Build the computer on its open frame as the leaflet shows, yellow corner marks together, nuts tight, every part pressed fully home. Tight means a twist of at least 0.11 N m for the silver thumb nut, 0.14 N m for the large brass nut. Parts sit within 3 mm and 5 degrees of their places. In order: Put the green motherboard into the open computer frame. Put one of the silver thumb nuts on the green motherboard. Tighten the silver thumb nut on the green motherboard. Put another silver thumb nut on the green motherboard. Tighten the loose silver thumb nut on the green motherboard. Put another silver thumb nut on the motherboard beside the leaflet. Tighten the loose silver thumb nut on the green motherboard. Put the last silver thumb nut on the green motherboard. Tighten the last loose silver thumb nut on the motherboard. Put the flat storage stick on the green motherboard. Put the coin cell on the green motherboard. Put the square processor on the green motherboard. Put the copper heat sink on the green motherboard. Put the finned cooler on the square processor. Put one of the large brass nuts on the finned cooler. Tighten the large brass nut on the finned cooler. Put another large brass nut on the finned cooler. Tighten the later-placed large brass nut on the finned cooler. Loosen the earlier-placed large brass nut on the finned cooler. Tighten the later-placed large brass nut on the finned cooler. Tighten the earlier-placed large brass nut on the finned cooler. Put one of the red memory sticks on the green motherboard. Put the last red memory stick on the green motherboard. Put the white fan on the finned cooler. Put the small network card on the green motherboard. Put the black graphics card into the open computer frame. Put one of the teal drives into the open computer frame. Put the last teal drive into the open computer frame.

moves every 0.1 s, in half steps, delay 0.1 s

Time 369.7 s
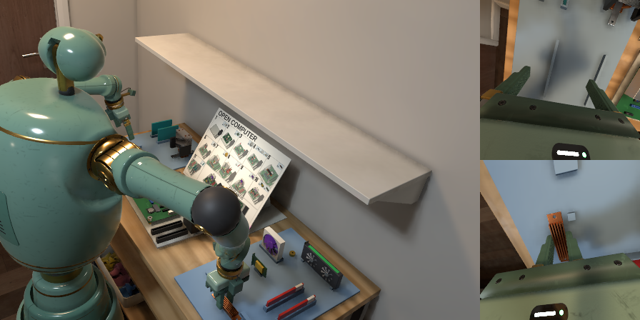C532 R518736444502600497576500565024e504623404 L411713620521596516564499423110e326666602

hold
R497494499
R497488499
R500480500
R500474500e487482494
R500470500
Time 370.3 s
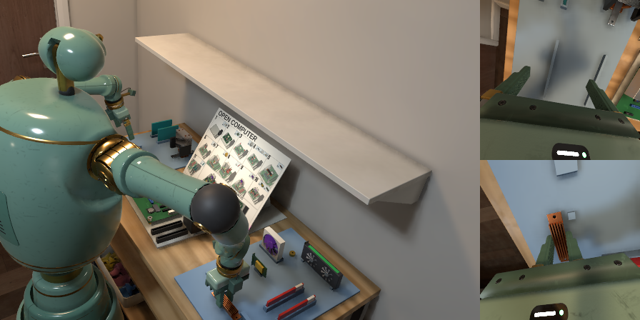C532 R518734444502600497576500565024e503620403 L411713620521596516564499423110e326666602

R499472498
R499478498
R500486500
R500492500
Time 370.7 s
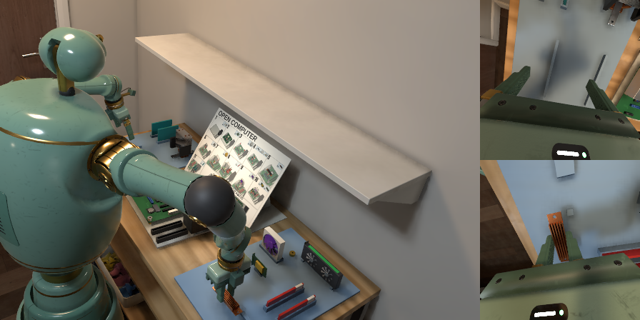C532 R518728444502600497576500565024e501616403 L411713620521596516564499423110e326666602

hold
hold
hold
hold
R498490512
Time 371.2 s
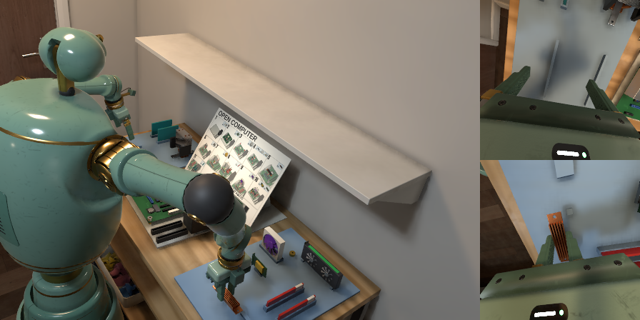C532 R518728444502600497576500565024e500615403 L411713620521596516564499423110e326666602

R496480527
R494468543
R490460556
R490456562
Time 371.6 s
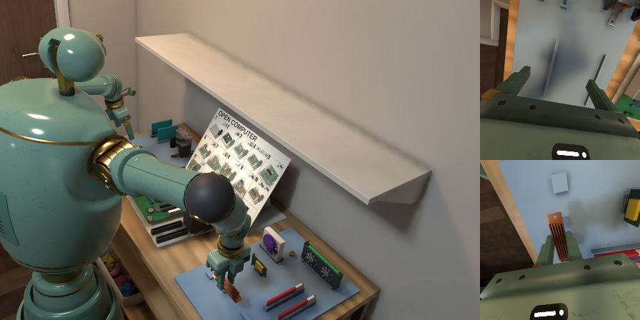C532 R517722451502600497576500565024e501615403 L411713620521597516564499423110e326666602

R490456566
R484464578
R478472591e540576514
R476476596501500502500
